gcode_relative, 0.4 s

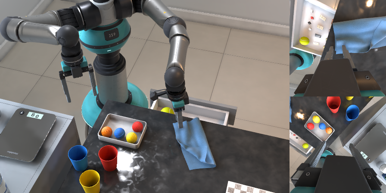R 433 -258 952, 18 -2 -98, -14 -99 0, 80. L 563 62 767, 8 8 -99, 95 -31 5, 29. Camera 1386 -457 1923, -63 29 -72, 45 89 -3

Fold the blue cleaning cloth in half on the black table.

T1 G91 G1 X0.0 Y-0.1 Z0.0
T2 G91 G1 X0.3 Y-0.3 Z-7.0
